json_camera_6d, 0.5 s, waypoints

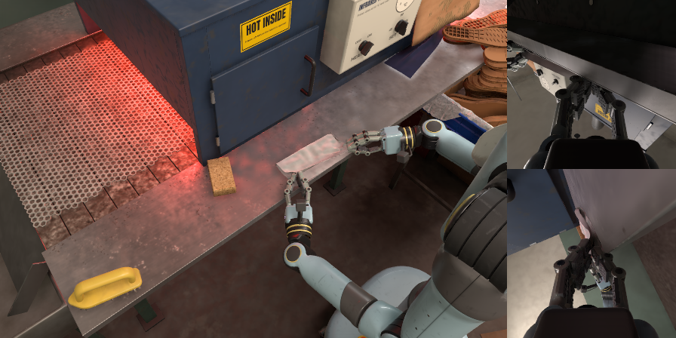R 280 -65 1179, -97 14 20, 23 78 58, 3. L 119 23 1109, 2 -85 53, -100 -2 1, 1. Camera 934, 0 -59 -81
{"right": {"position": [0.280, -0.065, 1.179], "rotation": [0.076, -0.607, 0.791, 0.233, 0.782, 0.578], "gripper": 0.003}, "left": {"position": [0.119, 0.023, 1.109], "rotation": [-0.003, 0.526, 0.850, -1.000, -0.017, 0.007], "gripper": 0.001}}

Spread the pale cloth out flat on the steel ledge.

{"right": {"position": [0.281, -0.065, 1.180], "rotation": [0.077, -0.607, 0.791, 0.234, 0.782, 0.578], "gripper": 0.005}, "left": {"position": [0.119, 0.033, 1.106], "rotation": [0.001, 0.525, 0.851, -1.000, -0.015, 0.010], "gripper": 0.016}}
